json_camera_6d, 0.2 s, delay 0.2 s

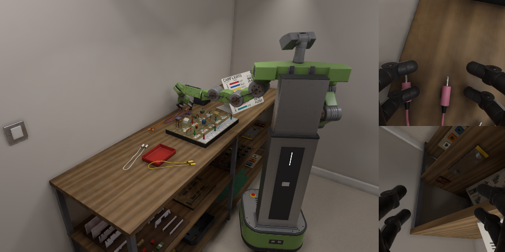R 805 -148 2191, -5 46 89, -100 4 -8, 90, tips 19 -53 147, 18 53 146, -18 53 147, -18 -53 147. L -25 -159 2238, 20 52 83, 93 16 -33, 58, tips 19 37 138, 18 -37 138, -18 -37 137, -18 37 137. Base. Camera 921, 0 -89 -47
{"right": {"position": [0.805, -0.148, 2.191], "rotation": [0.074, 0.888, -0.453, -0.996, 0.044, -0.076], "gripper": 0.090, "thumb": [0.019, -0.053, 0.147], "index": [0.018, 0.053, 0.146], "middle": [-0.018, 0.053, 0.147], "ring": [-0.018, -0.053, 0.147]}, "left": {"position": [-0.025, -0.159, 2.238], "rotation": [0.307, -0.838, 0.451, 0.931, 0.165, -0.327], "gripper": 0.058, "thumb": [0.019, 0.037, 0.138], "index": [0.018, -0.037, 0.138], "middle": [-0.018, -0.037, 0.137], "ring": [-0.018, 0.037, 0.137]}, "base": [0.000, 0.000, 0.000]}

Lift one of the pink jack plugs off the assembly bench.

{"right": {"position": [0.805, -0.148, 2.191], "rotation": [0.073, 0.889, -0.452, -0.996, 0.043, -0.076], "gripper": 0.090, "thumb": [0.019, -0.053, 0.147], "index": [0.018, 0.053, 0.147], "middle": [-0.018, 0.053, 0.147], "ring": [-0.018, -0.053, 0.147]}, "left": {"position": [-0.025, -0.159, 2.238], "rotation": [0.306, -0.838, 0.451, 0.931, 0.166, -0.325], "gripper": 0.058, "thumb": [0.019, 0.037, 0.138], "index": [0.018, -0.037, 0.138], "middle": [-0.018, -0.037, 0.138], "ring": [-0.018, 0.037, 0.137]}, "base": [0.000, 0.000, 0.000]}
